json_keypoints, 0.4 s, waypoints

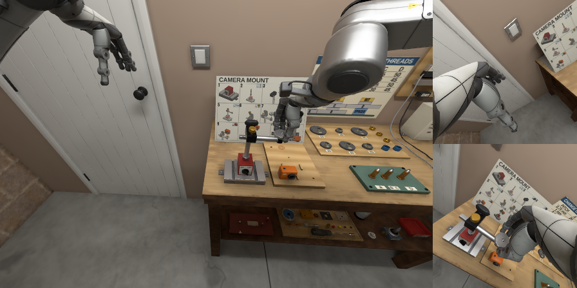R 524 -163 217, -1 1 -100, 100 3 -1, 34, tips 14 25 134, 26 75 135, 6 75 135, -11 43 65. L 585 291 354, 0 0 -100, -100 0 0, 104, tips 9 10 133, 25 -112 135, 7 -113 135, -11 -113 131. Base. Camera 139 4 486, 77 4 -64, 5 -100 0
{"right": {"points": [525.2, -164.6, 337.0, 496.9, -164.2, 217.3, 551.1, -162.4, 216.8], "thumb": [14.4, 24.8, 133.8], "index": [25.5, 75.1, 135.3], "middle": [6.1, 75.3, 134.7], "ring": [-10.7, 43.2, 65.2]}, "left": {"points": [585.2, 291.1, 474.3, 523.2, 291.2, 354.4, 646.9, 291.2, 354.2], "thumb": [8.8, 9.9, 133.1], "index": [24.9, -112.5, 134.8], "middle": [6.5, -112.6, 135.3], "ring": [-11.4, -113.2, 131.3]}, "base": [0.0, 0.0, 0.000]}

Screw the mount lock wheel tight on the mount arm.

{"right": {"points": [526.5, -162.3, 336.8, 513.6, -146.1, 216.9, 538.8, -177.6, 216.7], "thumb": [14.3, 34.5, 131.8], "index": [24.8, 70.3, 134.4], "middle": [6.3, 71.5, 133.8], "ring": [-10.8, 44.4, 61.1]}, "left": {"points": [586.3, 292.5, 473.5, 524.2, 292.3, 353.7, 647.9, 292.4, 353.4]}}
